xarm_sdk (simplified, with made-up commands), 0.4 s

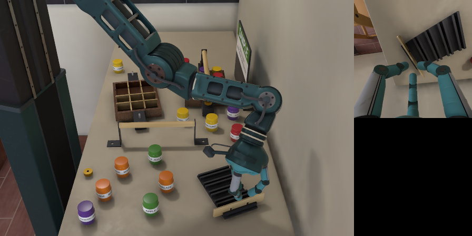R 550 -96 918, 0 0 -100, 33 94 0, 23, tips 0 -20 152, 17 10 152, -17 10 152. Base. Camera 608 -783 1632, -26 77 -59, 95 31 -1
arm.set_servo_cartesian([550.0, -95.5, 917.8, 179.9, 0.2, 160.6])
arm.set_gripper_position(130)
arm.move_thumb(0.0, -19.6, 152.2)
arm.move_index(16.6, 9.6, 152.3)
arm.move_middle(-17.3, 10.0, 152.4)
base.move(0.0, 0.0, 0.0)

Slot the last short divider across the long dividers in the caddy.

arm.set_servo_cartesian([550.4, -95.7, 915.1, 179.9, 0.2, 160.6])
arm.set_gripper_position(128)
arm.move_thumb(0.0, -19.7, 152.2)
arm.move_index(16.7, 9.2, 152.3)
arm.move_middle(-17.3, 10.1, 152.2)
base.move(-0.1, 0.0, 0.0)
